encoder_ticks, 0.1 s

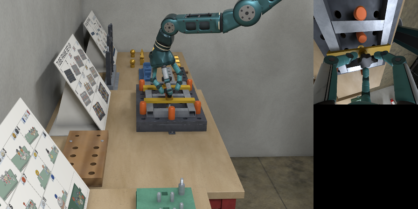R joints 16 41 44 -6 -62 -163, 568 -143 75, -25 15 -96, -82 50 29, 48, tips 0 -32 152, 28 16 153, -28 16 152. Torso joints 837. Base. Camera 678 1305 599, -4 -93 -37, -100 4 1
2234,2513,2543,1975,1342,192,48,0,-32,152,28,16,153,-28,16,152,837,0,0,2048

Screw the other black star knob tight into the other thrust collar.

2233,2516,2538,1972,1343,195,48,0,-32,152,28,16,152,-27,16,152,837,0,0,2048
